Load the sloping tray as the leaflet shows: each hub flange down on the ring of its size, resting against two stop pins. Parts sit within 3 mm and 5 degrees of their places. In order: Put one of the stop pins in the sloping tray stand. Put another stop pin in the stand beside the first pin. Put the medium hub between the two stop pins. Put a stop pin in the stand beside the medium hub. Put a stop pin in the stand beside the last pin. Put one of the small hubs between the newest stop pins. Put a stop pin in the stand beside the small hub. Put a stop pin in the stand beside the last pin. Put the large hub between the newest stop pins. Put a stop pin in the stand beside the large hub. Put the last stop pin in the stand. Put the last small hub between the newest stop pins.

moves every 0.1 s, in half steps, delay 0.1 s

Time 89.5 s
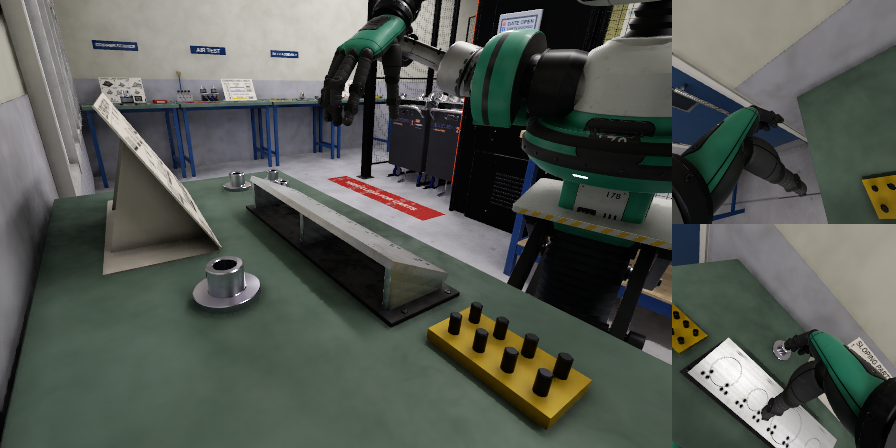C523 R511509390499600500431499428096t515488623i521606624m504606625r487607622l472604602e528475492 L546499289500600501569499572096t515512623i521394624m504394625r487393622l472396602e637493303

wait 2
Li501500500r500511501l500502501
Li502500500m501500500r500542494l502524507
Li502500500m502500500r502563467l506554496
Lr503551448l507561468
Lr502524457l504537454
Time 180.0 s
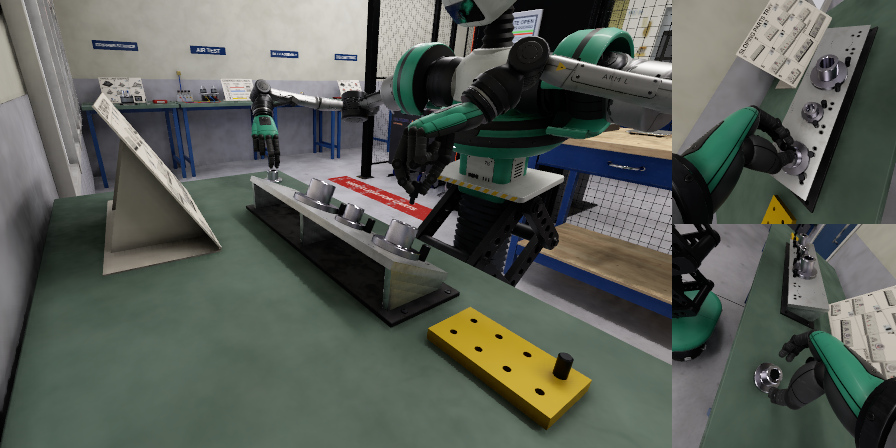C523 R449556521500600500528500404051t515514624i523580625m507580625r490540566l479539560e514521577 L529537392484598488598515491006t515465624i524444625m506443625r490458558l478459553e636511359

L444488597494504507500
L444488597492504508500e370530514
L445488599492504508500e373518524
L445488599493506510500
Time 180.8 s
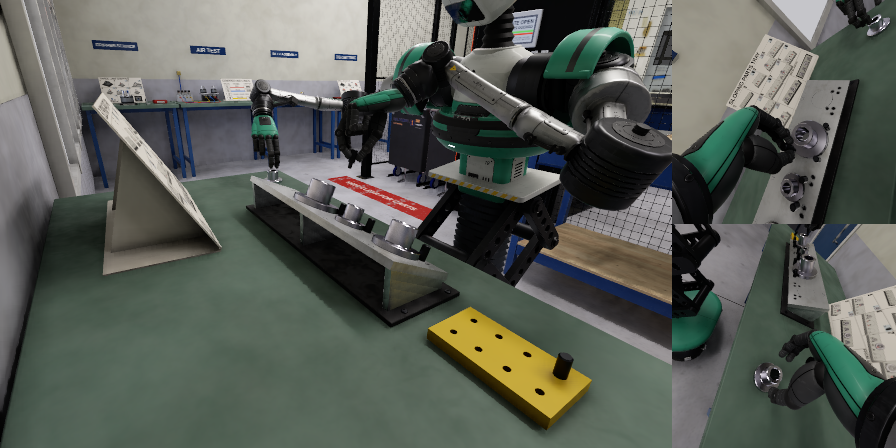C523 R449556521500600500528500404051t515514624i523580625m507580625r490540566l479539560e514521577 L504532434472594480595524481006t515465624i524444625m506443625r490458558l478459553e580522372

L436516587493506510500e422498561
L434534573494506507500e440506557
L436552557496504506500t499492498m500504499e459514551
L444564531498502505500
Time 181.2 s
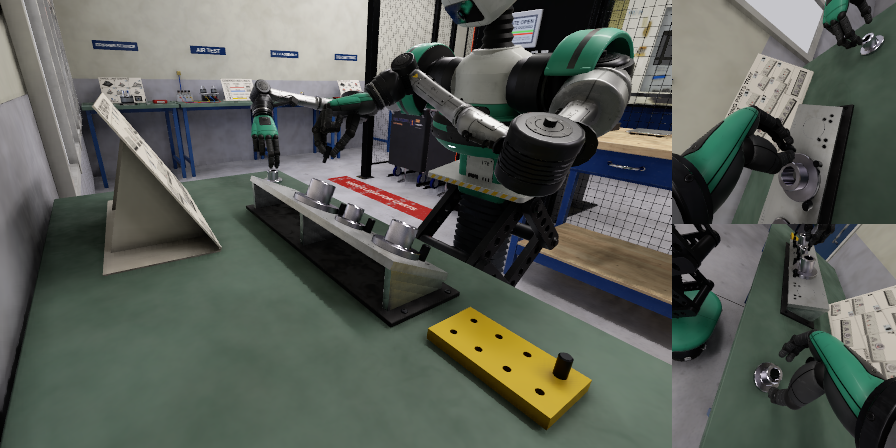C523 R449556521500600500528500404051t515514624i523580625m507580625r490540566l479539560e514521577 L491537451467592477593528477006t515465624i524444625m506443625r490458558l478459553e566523384

L457566510500502504500
L472558495
L483544490
L491524491
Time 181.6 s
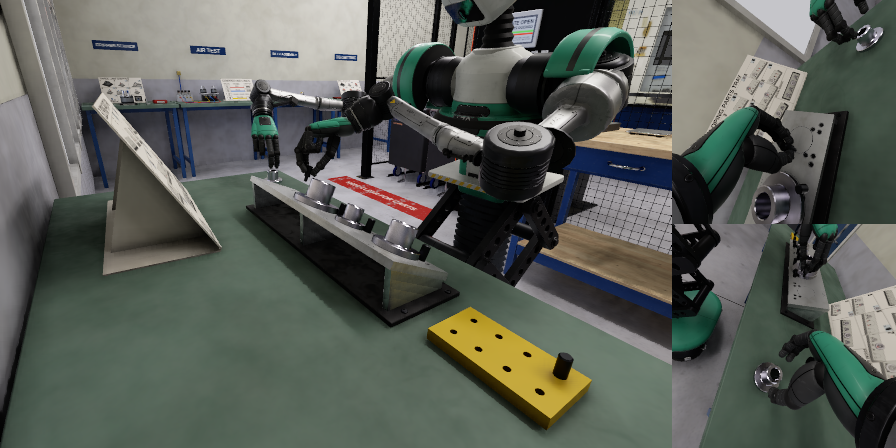C523 R449556521500600500528500404051t515514624i523580625m507580625r490540566l479539560e514521577 L483548454465591476593529476006t515464624i524444625m507442626r490458558l478459553e566527387

hold
hold
hold
L500502500
L502506499
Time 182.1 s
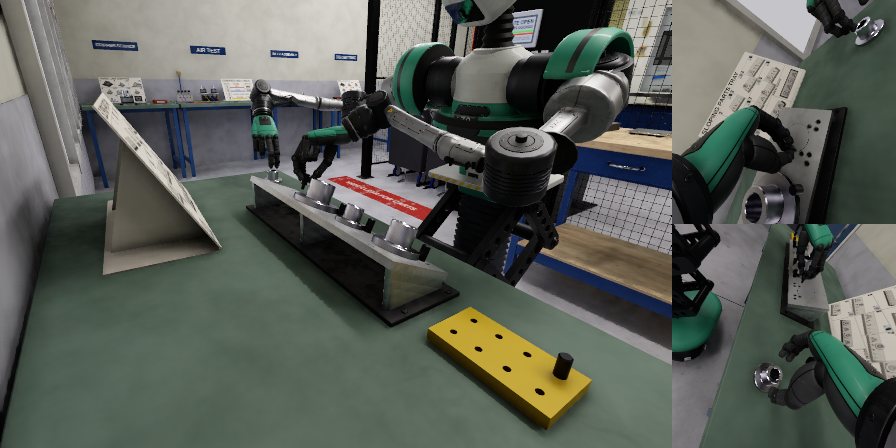C523 R449556521500600500528500404051t515514624i523580625m507580625r490540566l479539560e514521577 L482551453465591477593530476006t515464624i524444625m507442626r490458558l478459553e567528387

L502508499
L502508499
L502508499
L502508499
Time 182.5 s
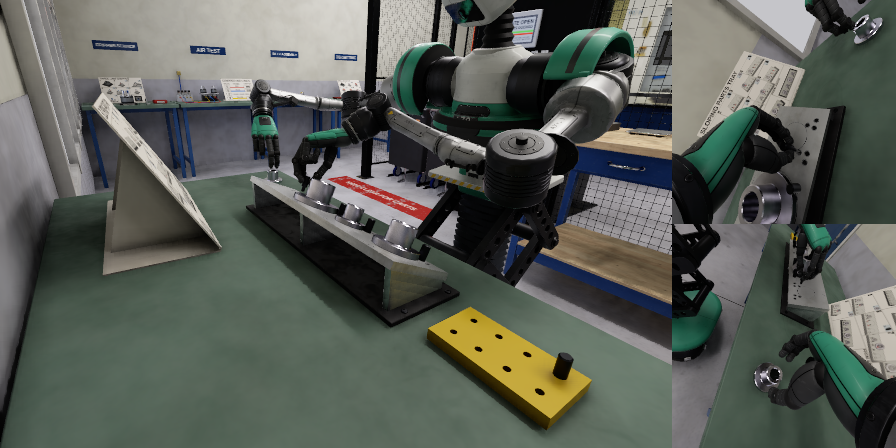C523 R449556521500600500528500404051t515514624i523580625m507580625r490540566l479539560e514521577 L482553452465591477593530476006t515464624i524444625m507442626r490458558l478459553e568529387

L502508499
L499510498
L497510497
L496510495
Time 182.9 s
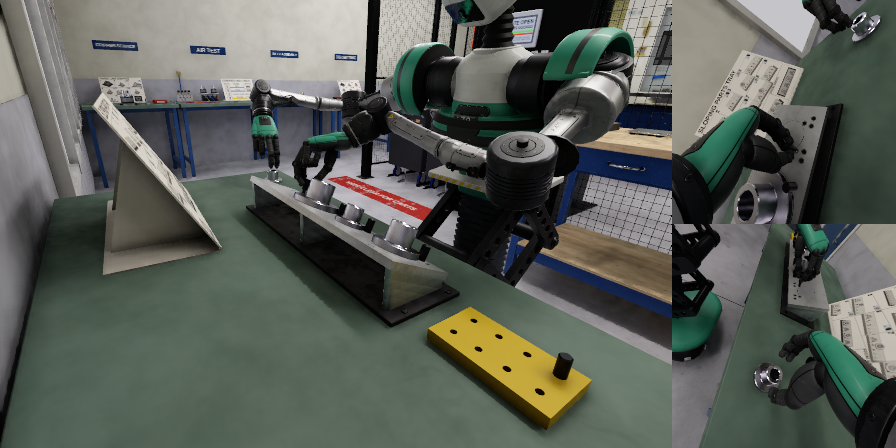C523 R449556521500600500528500404051t515514624i523580625m507580625r490540566l479539560e514521577 L482555452465591477593530476006t515464624i524444625m507442626r490458558l478459553e568530387

L497510497
L497510497t501493498m499505498
L497508497
hold
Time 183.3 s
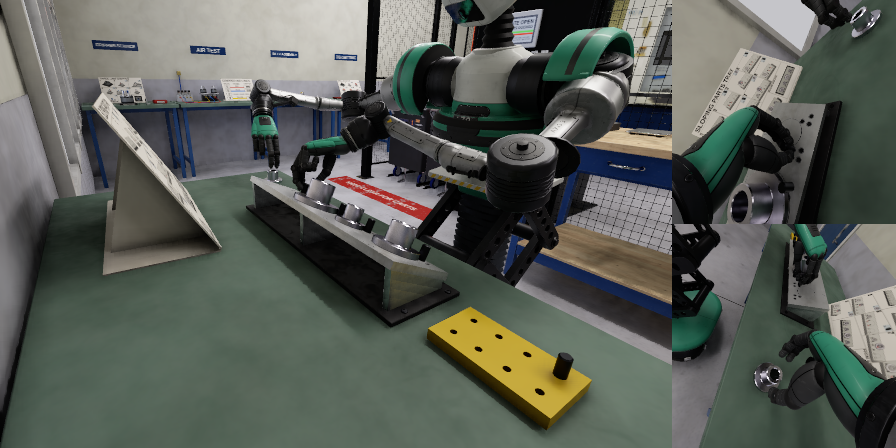C523 R449556521500600500528500404051t515514624i523580625m507580625r490540566l479539560e514521577 L481557452465591477593530476006t515464625i524444625m506442626r490458558l478459553e569531387

hold
Lt500495498i500501500m500503498
Lr500500501l501501501
Lt500497499i500501500m500502499
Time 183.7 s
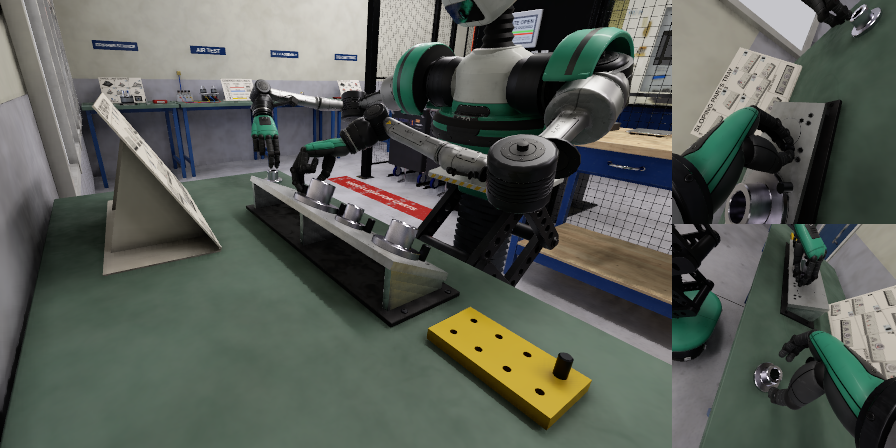C523 R449556521500600500528500404051t515514624i523580625m507580625r490540566l479539560e514521577 L481558451465591477593530476006t515464624i524443625m506443626r490458558l478459553e569531387

L500502500t500500501i500501499m500500501r500500499l500499500
Lt500501500i500500499m500499500r500500499l499499499
L500500500t500501500i500498500m500498500
L505486502t500502499i500497500e494488496
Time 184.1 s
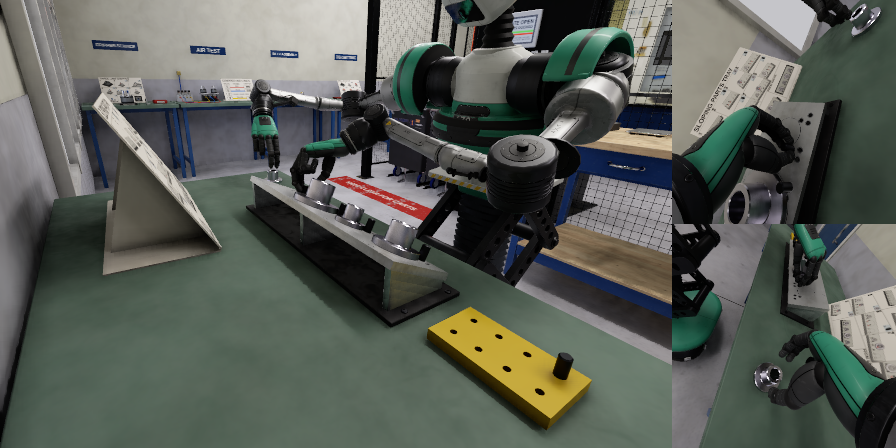C523 R449556521500600500528500404051t515514624i523580625m507580625r490540566l479539560e514521577 L481558451465591477593530476008t515466625i524443625m506442626r490458558l478458553e569531387

L515464509t500503500i500497500m500497500
L529446502t500505500i500494500m500494500r500501502l501501502
L545438489499502498500i500496500m500495499r500503504l501501503
L558444463500502496500t500502500m500497499r500501506l501502505
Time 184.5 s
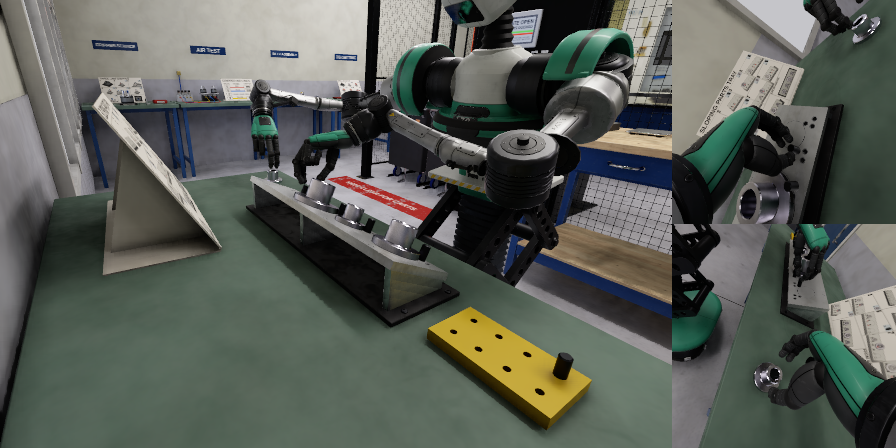C523 R449556521500600500528500404051t515514624i523580625m507580625r490540566l479539560e514521577 L484552452465591477592530476015t515469624i524439625m506438626r490458558l478459553e568528386

L567458440504502494500
L571472423503504492500i500499500r500499503l501501503e577482431
L569484415504504489500r500500502l500500502e591480429
L567490414504504489500e600480434
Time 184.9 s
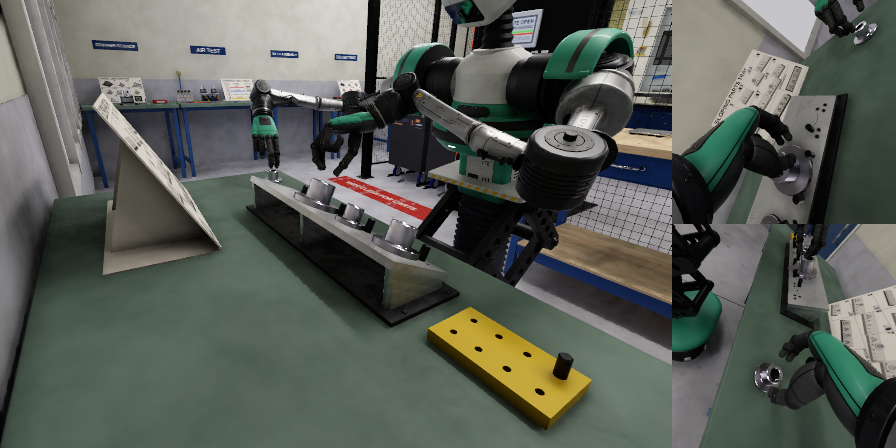C523 R449556521500600500528500404051t515514624i523580625m507580625r490540566l479539560e514521577 L498542439468592479593526474020t515471624i524436625m506435625r490459564l479461558e583524371

L566498412504504489500r500500502l500500501
L565498410504506489500
L566500407506506489500
L566500407507504490500
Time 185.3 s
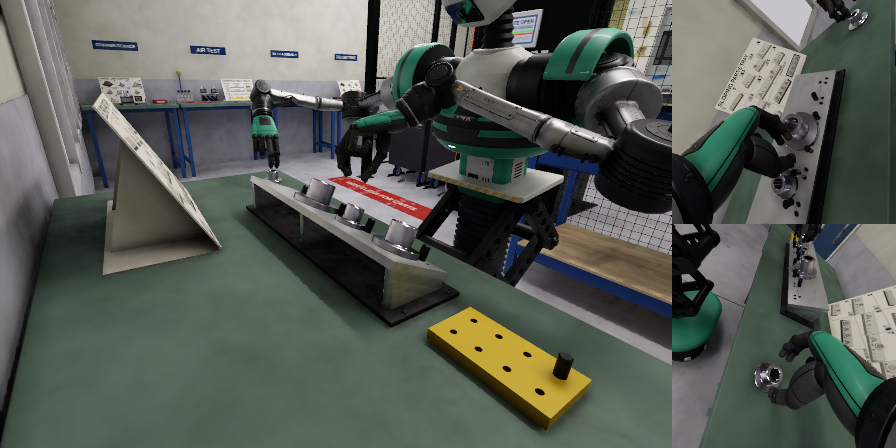C523 R449556521500600500528500404051t515514624i523580625m507580625r490540566l479539560e514521577 L510542424473595482594522472020t515471624i524436625m506435625r490459566l479461559e600521362

L565500410505504491500
L563498411505504491500
L562500409504504489500
L562500407504504489500
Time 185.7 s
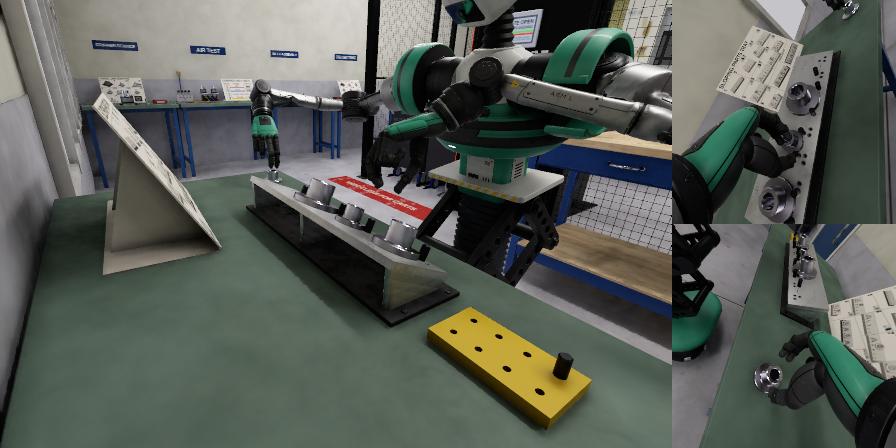C523 R449556521500600500528500404051t515514624i523580625m507580625r490540566l479539560e514521577 L526542403479597487594517470020t515471624i524436625m506435625r490459566l479461559e633511359

L562502407504504489500
L560504408507504490500
L556504405507506490500
L554506404505506491500
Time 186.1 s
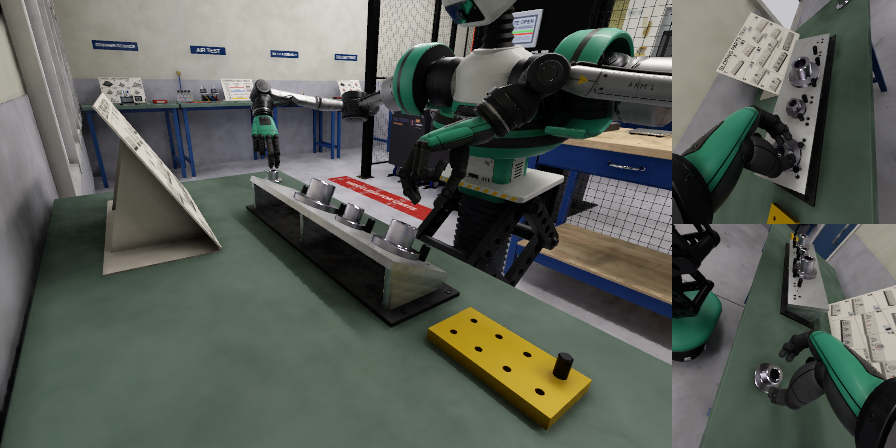C523 R449556521500600500528500404051t515514624i523580625m507580625r490540566l479539560e514521577 L537542386484598491594512467020t515471624i524436625m506435625r490459566l479461559e648503363

L550508401504504489500
L546512401504504489500
L541514401504506489500
L538518398505506491500
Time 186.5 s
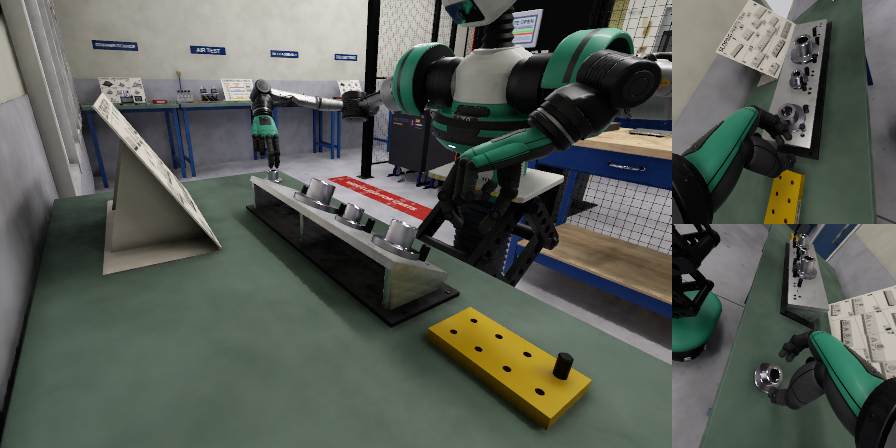C523 R449556521500600500528500404051t515514624i523580625m507580625r490540566l479539560e514521577 L548544364491599495593507464020t515471624i524436625m506435625r490459566l479461559e657497367

L533520396505504491500
L528524396504504489500
L525528397502504490500
L523532404501504493500
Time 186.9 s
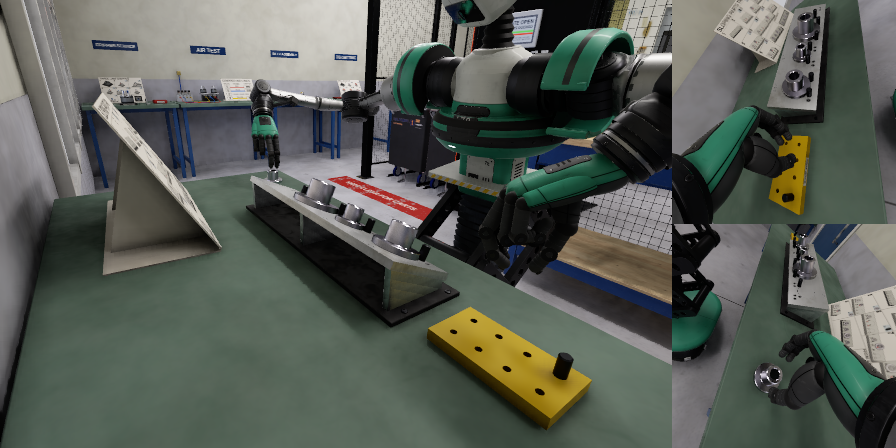C523 R449556521500600500528500404051t515514624i523580625m507580625r490540566l479539560e514521577 L555549342497600499592502461020t515471624i524436625m506435625r490459566l479461559e652501365

L521536414502502495500
L516542436
L509552465e481508491
L503554488e492504497
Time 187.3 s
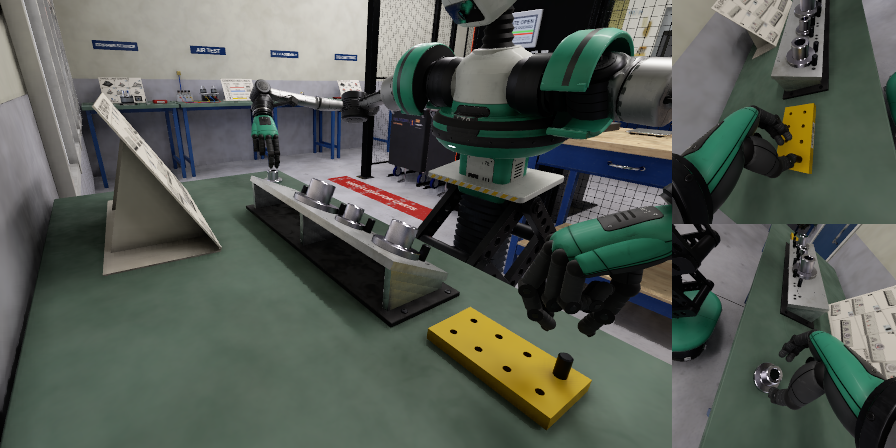C523 R449556521500600500528500404051t515514624i523580625m507580625r490540566l479539560e514521577 L559555327499600501592501460020t515471624i524436625m506435625r490459566l479461559e647505362

L500544496
L500534500
L500514500
hold
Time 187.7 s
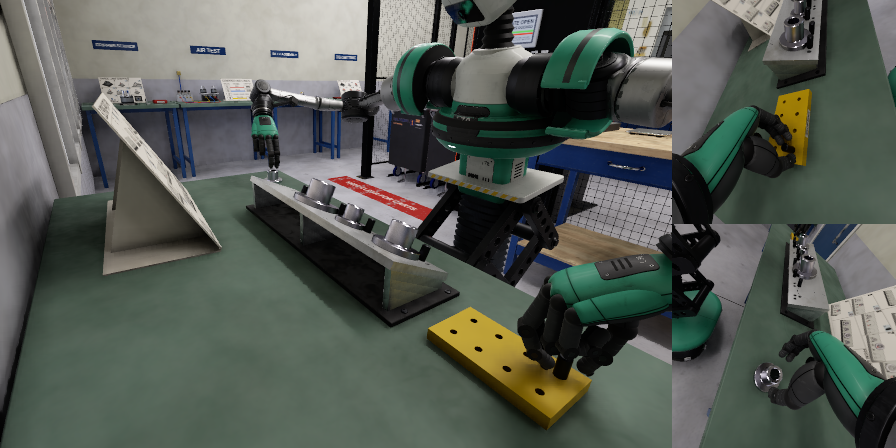C523 R449556521500600500528500404051t515514624i523580625m507580625r490540566l479539560e514521577 L559565326500600500592500460020t515471624i524436625m506435625r490459566l479461559e646506362

hold
Lt500497500i500501500m500502500
Lt500495500i500504500m500504500
Lt500495500m500504500
L499500498t500495500i500504500m500505500
